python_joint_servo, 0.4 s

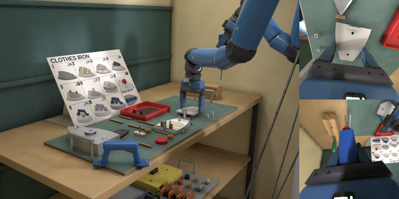R joints 17 -1 135 14 -106 -20, 463 -280 289, 50 8 -86, -17 99 0, 46. L joints -33 20 65 0 -85 -57, 476 -38 36, 0 0 -100, 100 0 0, 78. Torso joints 769. Base. Camera -165 1154 427, 57 -78 -26, -81 -59 1
right.servo_j([0.295, -0.023, 2.356, 0.236, -1.846, -0.346])
right.gripper.move(0.046)
left.servo_j([-0.571, 0.344, 1.138, -0.002, -1.483, -1.002])
left.gripper.move(0.078)
torso.move(0.769)
base.move(0.000, 0.000, 0.000)

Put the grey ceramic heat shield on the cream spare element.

right.servo_j([0.295, -0.023, 2.360, 0.236, -1.849, -0.345])
right.gripper.move(0.036)
left.servo_j([-0.571, 0.336, 1.186, -0.003, -1.523, -1.002])
left.gripper.move(0.068)
